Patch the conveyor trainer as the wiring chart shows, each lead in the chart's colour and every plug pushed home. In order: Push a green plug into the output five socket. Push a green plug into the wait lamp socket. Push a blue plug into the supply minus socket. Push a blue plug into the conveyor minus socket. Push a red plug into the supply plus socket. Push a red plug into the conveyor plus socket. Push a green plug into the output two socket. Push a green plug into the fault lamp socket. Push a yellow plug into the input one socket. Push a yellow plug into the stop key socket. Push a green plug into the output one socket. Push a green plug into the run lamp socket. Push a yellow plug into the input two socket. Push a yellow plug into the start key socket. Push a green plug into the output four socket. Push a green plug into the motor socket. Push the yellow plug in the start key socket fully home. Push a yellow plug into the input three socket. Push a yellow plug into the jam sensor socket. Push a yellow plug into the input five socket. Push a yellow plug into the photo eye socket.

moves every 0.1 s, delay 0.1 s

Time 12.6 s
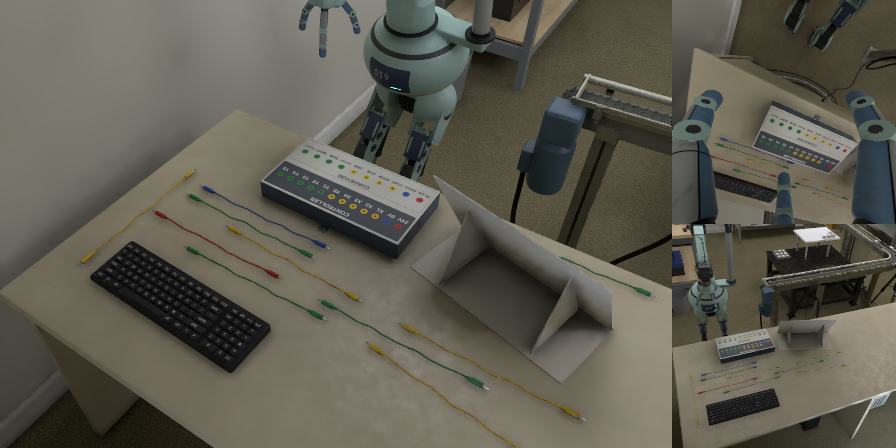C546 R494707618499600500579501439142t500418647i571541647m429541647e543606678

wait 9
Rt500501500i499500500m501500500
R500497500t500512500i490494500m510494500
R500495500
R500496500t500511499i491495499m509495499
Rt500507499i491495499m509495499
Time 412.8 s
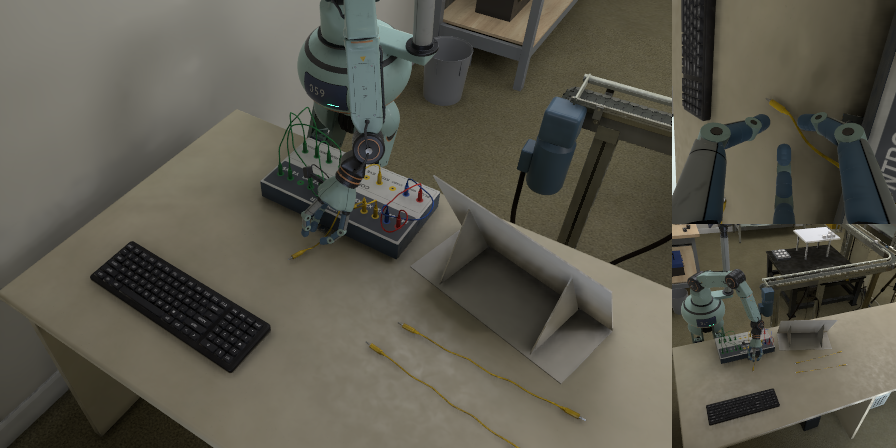C546 R486775508451582470570557542037t500473647i523513647m477514647e510647565

R488513496500493500500t500513495i483490492m517490492
R486515494500492500500t500505500i496498500m504498500
R487514492500495500500t500502502m501499502
R490512492500498500500t500499503i502502504m497501504
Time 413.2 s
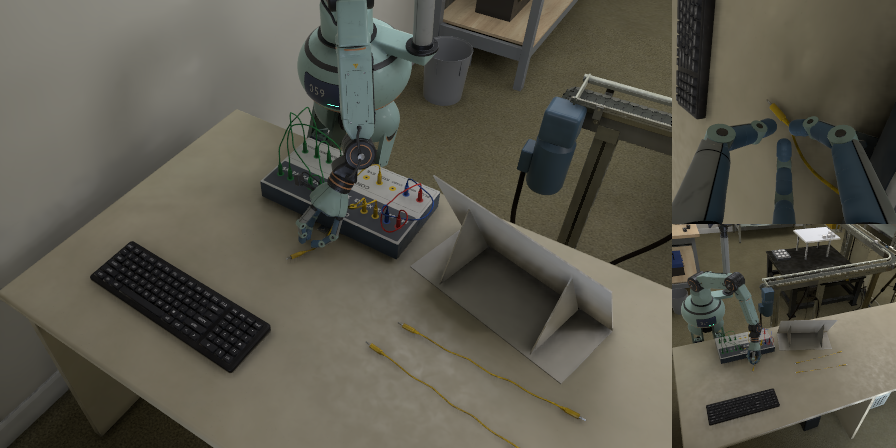C546 R482780506454582466566557548013t500483644i512507643m488507643e506651564

R494510495t500504498i495497498m505497498
R498510499t500518491i479488487m521488487
R500510500t500506498i494496497m507496497
R500511500t500508496i490494494m510494494
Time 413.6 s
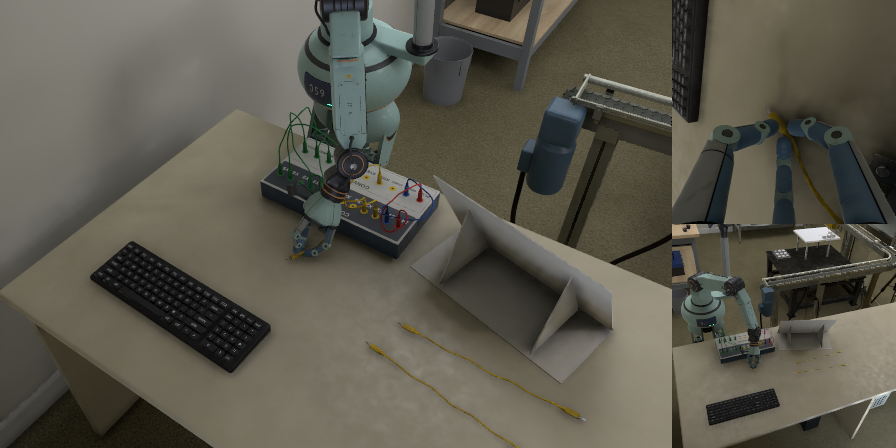C546 R479785504454582466565557550006t500488644i508505643m491505643e504655562

R500512501t500502500i495498498m505498498
R499515500t500499502i500502501m500502501
R499515500t500499502
Ri501503501
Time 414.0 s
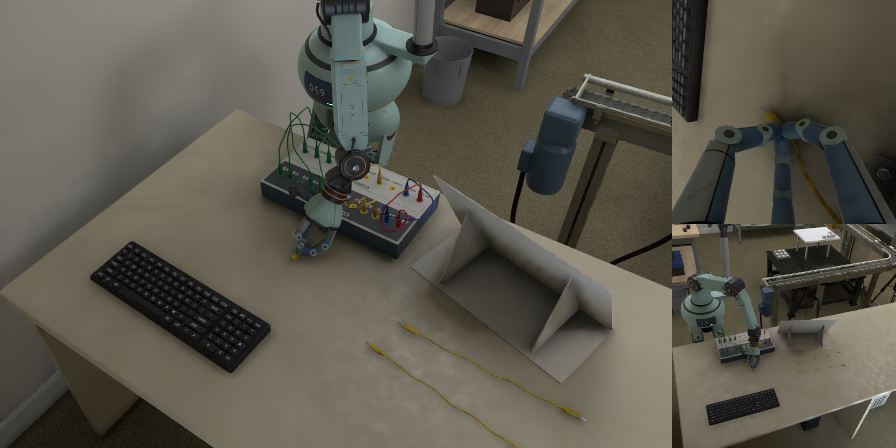C546 R479785504453581464565559549001t500490642i507502642m493502642e505657561

Rm500503501
hold
Ri488496494m511496494
Ri483492487m517493487
hold
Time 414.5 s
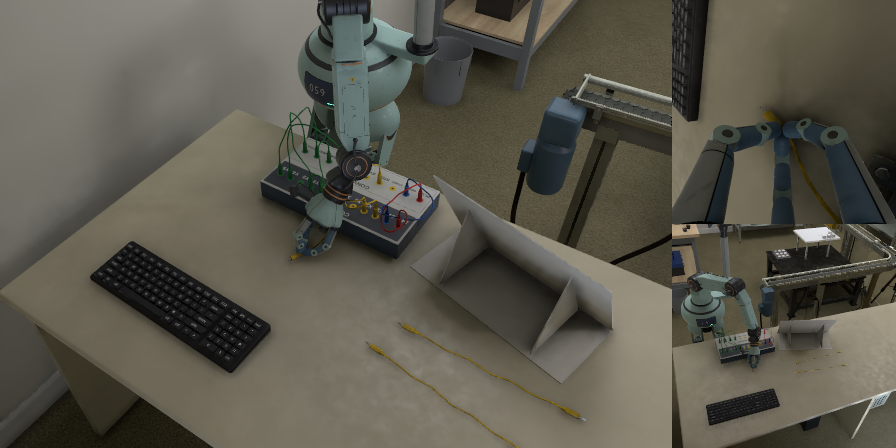C546 R480786504453580464564560548002t500488643i507502642m493501642e505657561

hold
hold
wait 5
R500500500502501497500
R503487502501504496500
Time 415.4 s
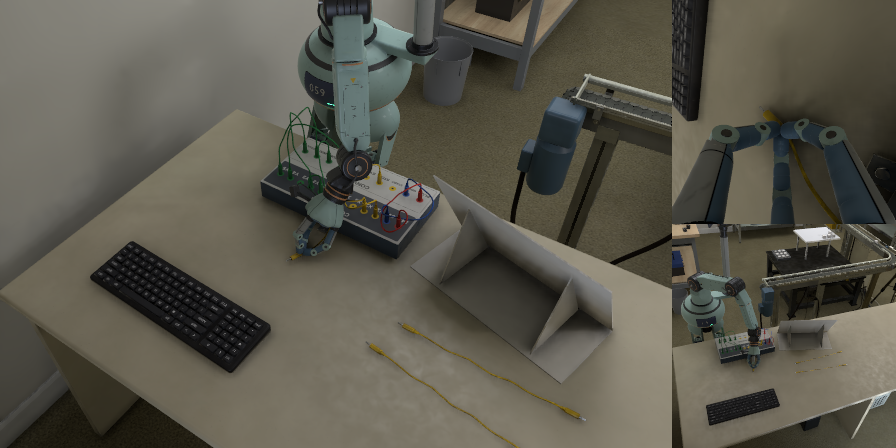C546 R480786504453580464564559548002t500487643i507500641m493500642e505657562

R506473504498512493500
R508466507495520490500t500503499
R509469509494525489500i485496489
R509475510495526489500
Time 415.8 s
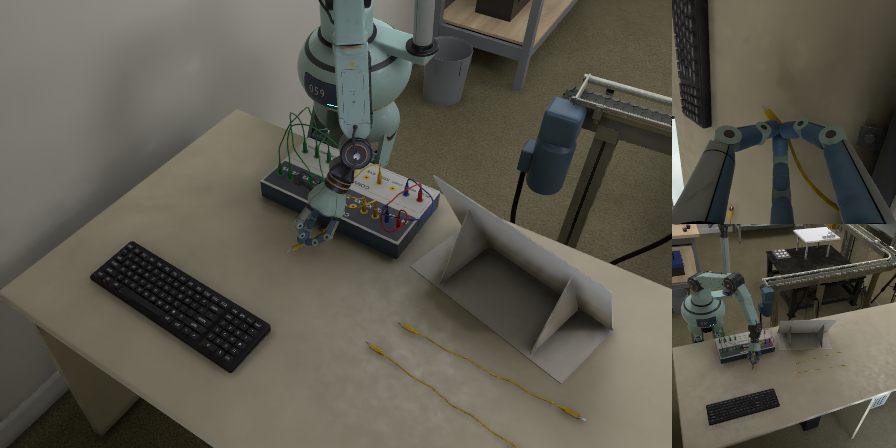C546 R482776506455583469576555534002t500486645i507499641m493499641e506648565

R509479511496526489500
R508481512496526488500
R508483513496526488500
R507485513496526489500
